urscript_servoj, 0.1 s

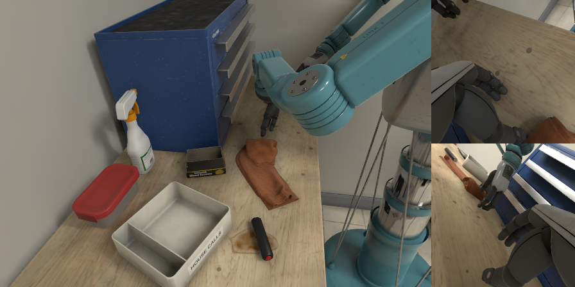R joints 65 49 -108 101 2 4 58, 405 -94 62, 15 36 -92, 36 85 39, 51, tips 15 14 124, 21 79 125, 4 79 125. L joints 44 37 -65 96 57 -69 -32, 420 166 35, 6 34 -94, -18 93 33, 60, tips 15 -9 124, 21 -85 126, 4 -84 125. Torso joints 465. Base. Camera 95 837 512, 51 -64 -57, -82 -57 -9
servoj([1.1430, 0.8543, -1.8837, 1.7590, 0.0288, 0.0656, 1.0151]) # right
rq_move(121) # right
set_thumb([0.015, 0.014, 0.124]) # right
set_index([0.021, 0.079, 0.125]) # right
set_middle([0.004, 0.079, 0.125]) # right
servoj([0.7766, 0.6454, -1.1284, 1.6763, 0.9939, -1.2002, -0.5557]) # left
rq_move(95) # left
set_thumb([0.015, -0.009, 0.124]) # left
set_index([0.021, -0.085, 0.126]) # left
set_middle([0.004, -0.084, 0.125]) # left
set_torso([0.465])
set_base([0.000, 0.000, 0.0000])

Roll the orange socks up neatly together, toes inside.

set_thumb([0.015, 0.013, 0.124]) # right
set_index([0.021, 0.079, 0.126]) # right
set_middle([0.004, 0.080, 0.126]) # right
servoj([0.7791, 0.6664, -1.1197, 1.7039, 1.0020, -1.2124, -0.5430]) # left
rq_move(70) # left
set_thumb([0.015, -0.004, 0.124]) # left
set_index([0.021, -0.090, 0.126]) # left
set_middle([0.004, -0.089, 0.125]) # left
set_base([0.000, 0.000, -0.0005])
